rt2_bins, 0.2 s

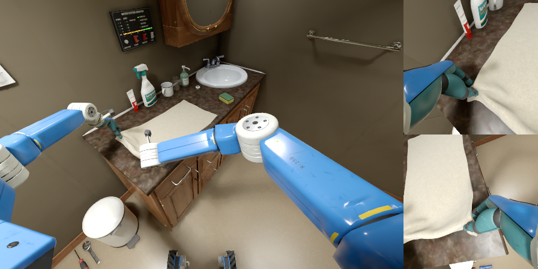R 533 239 880, 34 74 -58, 30 -67 -68, 0, tips 15 41 125, 22 51 126, 2 49 125. L 680 429 879, -14 -35 -93, -88 -39 28, 0, tips 15 -41 125, 22 -51 126, 5 -50 126. Base. Head 0 46. Camera 132 10 1452, 70 0 -72, 0 -100 1

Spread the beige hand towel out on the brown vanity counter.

0 128 127 128 128 128 128 255 128 128 128 128 128 128 128 128 128 128 127 128 128 128 128 255 128 128 128 128 128 128 128 128 128 128 128 128 128 128
